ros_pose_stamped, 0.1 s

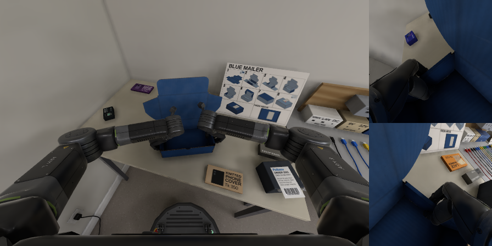R 478 -145 828, 12 21 -97, 29 -94 -16, 4, tips 16 25 124, 24 46 124, 5 44 123, -13 47 122, -27 49 109. L 446 121 821, 15 -11 -98, -8 -99 10, 4, tips 17 -34 123, 21 -54 126, 3 -52 127, -14 -49 123, -28 -49 110. Base. Head 0 49. Camera 80 -1 1411, 64 0 -76, 0 -100 0
right_pose: {position: {x: 0.4776, y: -0.1445, z: 0.8278}, orientation: {x: -0.983, y: -0.141, z: -0.076, w: 0.094}}
right_gripper: {position: 0.0045}
right_thumb: {thumb_x: 0.0162, thumb_y: 0.0254, thumb_z: 0.1237}
right_index: {index_x: 0.0237, index_y: 0.0460, index_z: 0.1243}
right_middle: {middle_x: 0.0053, middle_y: 0.0436, middle_z: 0.1232}
right_ring: {ring_x: -0.0127, ring_y: 0.0472, ring_z: 0.1220}
right_little: {little_x: -0.0271, little_y: 0.0492, little_z: 0.1093}
left_pose: {position: {x: 0.4460, y: 0.1206, z: 0.8212}, orientation: {x: 0.995, y: -0.035, z: 0.078, w: 0.053}}
left_gripper: {position: 0.0040}
left_thumb: {thumb_x: 0.0169, thumb_y: -0.0340, thumb_z: 0.1228}
left_index: {index_x: 0.0211, index_y: -0.0543, index_z: 0.1261}
left_middle: {middle_x: 0.0030, middle_y: -0.0517, middle_z: 0.1266}
left_ring: {ring_x: -0.0136, ring_y: -0.0488, ring_z: 0.1225}
left_little: {little_x: -0.0281, little_y: -0.0493, little_z: 0.1097}
base: {forward: 0.0000, left: 0.0000, turn_left: 0.000}
head: {pan: -0.002, tilt: 0.849}

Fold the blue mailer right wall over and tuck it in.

right_pose: {position: {x: 0.4773, y: -0.1435, z: 0.8203}, orientation: {x: -0.982, y: -0.142, z: -0.075, w: 0.098}}
right_gripper: {position: 0.0000}
right_thumb: {thumb_x: 0.0155, thumb_y: 0.0387, thumb_z: 0.1211}
right_index: {index_x: 0.0199, index_y: 0.0381, index_z: 0.1202}
right_middle: {middle_x: 0.0043, middle_y: 0.0411, middle_z: 0.1222}
right_little: {little_x: -0.0272, little_y: 0.0491, little_z: 0.1093}
left_pose: {position: {x: 0.4460, y: 0.1202, z: 0.8212}, orientation: {x: 0.995, y: -0.035, z: 0.079, w: 0.055}}
left_gripper: {position: 0.0000}
left_thumb: {thumb_x: 0.0163, thumb_y: -0.0560, thumb_z: 0.1137}
left_index: {index_x: 0.0211, index_y: -0.0438, index_z: 0.1221}
left_middle: {middle_x: 0.0038, middle_y: -0.0462, middle_z: 0.1242}
left_ring: {ring_x: -0.0124, ring_y: -0.0466, ring_z: 0.1215}
left_little: {little_x: -0.0280, little_y: -0.0492, little_z: 0.1096}
head: {pan: 0.000, tilt: 0.848}
